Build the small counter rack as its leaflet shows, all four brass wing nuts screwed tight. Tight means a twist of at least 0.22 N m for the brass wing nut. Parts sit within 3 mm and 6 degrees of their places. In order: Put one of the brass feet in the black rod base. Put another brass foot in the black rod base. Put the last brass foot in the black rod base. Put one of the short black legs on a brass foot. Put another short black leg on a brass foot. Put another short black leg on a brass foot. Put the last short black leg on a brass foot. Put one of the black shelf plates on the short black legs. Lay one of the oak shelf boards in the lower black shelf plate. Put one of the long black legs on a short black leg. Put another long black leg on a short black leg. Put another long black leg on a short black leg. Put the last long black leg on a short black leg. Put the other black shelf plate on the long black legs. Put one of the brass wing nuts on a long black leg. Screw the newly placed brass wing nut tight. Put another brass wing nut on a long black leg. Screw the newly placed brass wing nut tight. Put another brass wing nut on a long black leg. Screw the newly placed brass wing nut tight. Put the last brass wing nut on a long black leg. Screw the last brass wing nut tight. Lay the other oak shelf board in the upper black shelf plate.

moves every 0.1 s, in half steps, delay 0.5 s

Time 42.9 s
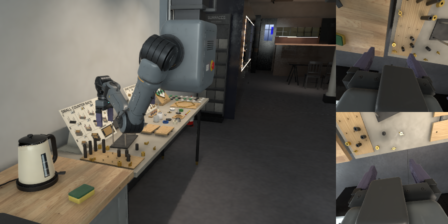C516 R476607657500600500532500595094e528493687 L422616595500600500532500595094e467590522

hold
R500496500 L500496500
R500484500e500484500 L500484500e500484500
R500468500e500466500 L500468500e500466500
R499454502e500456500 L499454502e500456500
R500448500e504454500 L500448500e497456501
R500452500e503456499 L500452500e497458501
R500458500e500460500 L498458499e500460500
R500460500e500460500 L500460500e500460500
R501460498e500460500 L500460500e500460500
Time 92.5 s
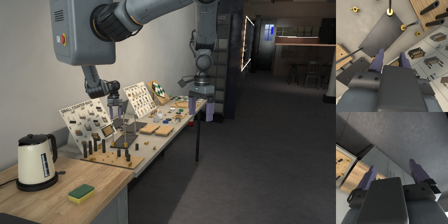C516 R538581512500600500557500418094e531468453 L416639688507597477406499466044e406573617

L467536460482530501500
L463544439480530502500
L460550426480530502500
L459554422480530502500
L463554430480528502500
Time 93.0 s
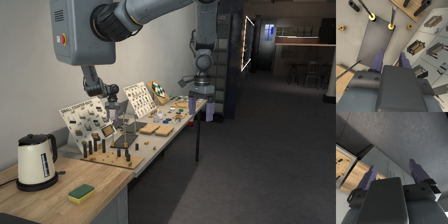C516 R538581512500600500557500418094e531468453 L411644686501595468400499495044e403572623

L474548450483520504500
L484538467488512503500
L492524483
L496512494497502501500
L499506497
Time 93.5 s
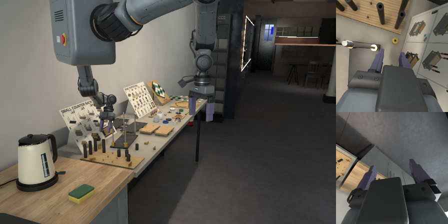C516 R538581512500600500557500418094e531468453 L400657668487587452403499524044e395573622

hold
L500500500
hold
hold
hold
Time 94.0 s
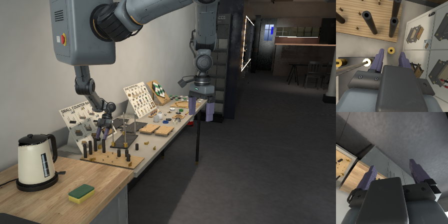C516 R538581512500600500557500418094e531468453 L397665661481582446405500533044e389572625

hold
L502500501
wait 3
L497520488
L493540475
L491544475
L496540485
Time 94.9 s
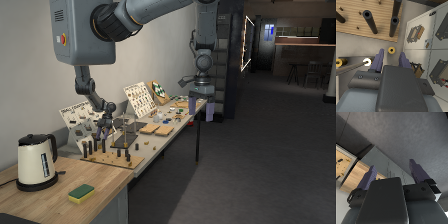C516 R538581512500600500557500418094e531468453 L397665661481582446405500532044e389572626

L498530495
L500518500
L502508501
hold
hold
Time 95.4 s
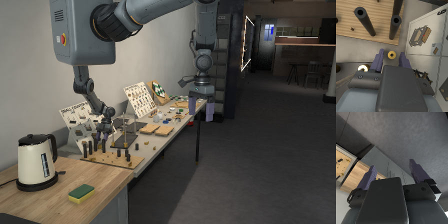C516 R538581512500600500557500418094e531468453 L396674657481582446405499532044e386571628

L498500499500500500460
L500500500500500500460
L500500500500500500460
hold
hold
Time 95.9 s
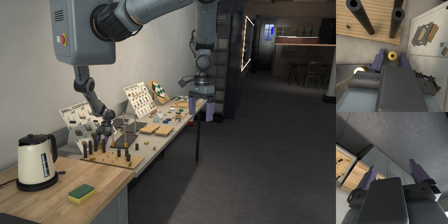C516 R538581512500600500557500418094e531468453 L396676656481582446405500532044e386570630

L500500500500500500467
hold
hold
hold
hold
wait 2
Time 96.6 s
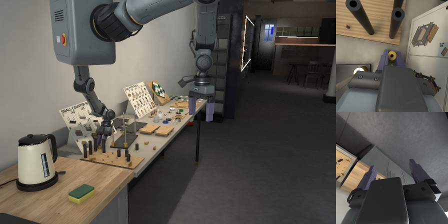C516 R538581512500600500557500418094e531468453 L396676656481582446405500532022e386570630

L501474503
L503444508e505516458
L510424522505494498500
L517418536510488496500
L523426553516482498500
L532436563518474499500
L537442570520470498500
L537446572520470498500
L536452559518472499500
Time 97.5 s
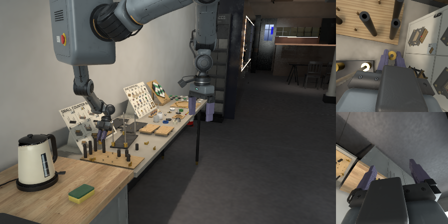C516 R538581512500600500557500418094e531468453 L397666659483584448405500531022e388573622

L535460545518472499500
L531470530515468500500
L526476520512466503500
L525478513511466505500
L525480508512466503500
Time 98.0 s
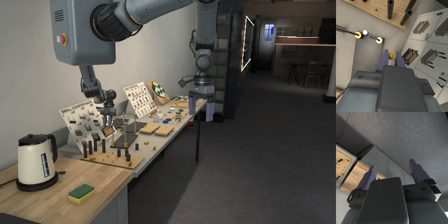C516 R538581512500600500557500418094e531468453 L406648676496592461400499507022e401573620

L524482506510466502500
L524484506509466504500
L524484506509466504500
L522486505510464502500
L521486507509464504500
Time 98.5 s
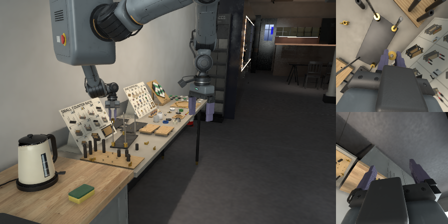C516 R538581512500600500557500418094e531468453 L414640684504597474403498476022e407573617

L520488504505466504500
L520490504505466504500
L517492505505464504500
L516492504504464506500
L517492505503464503500
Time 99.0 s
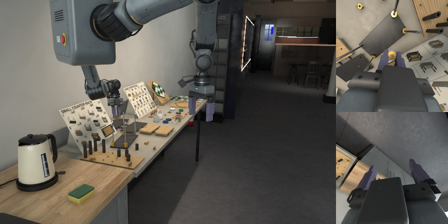C516 R538581512500600500557500418094e531468453 L421635686508599487418499442022e408575609

L516494504503464503500
L514494504505464504500
L511494505505464504500
L509496504501464503500
L509496504499464502500
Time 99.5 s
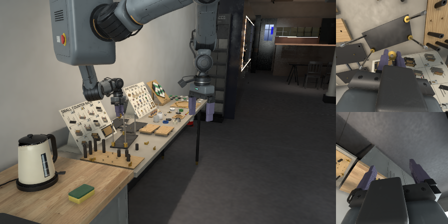C516 R538581512500600500557500418094e531468453 L425632687507600493439499420022e405576606

L507496505500464500500
L505498504500464500500
L503500503500464500500
L503500503500464500500
L502498505500464500500
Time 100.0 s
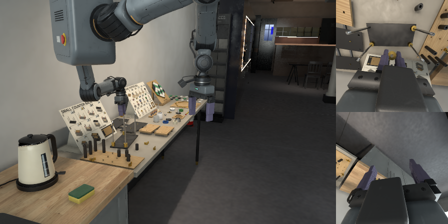C516 R538581512500600500557500418094e531468453 L429631688505600498470500404022e402576605

L506498507500464500500
L506498507500464500500
L506498507503464499500
L508498508503466497500
L509500510504466495500
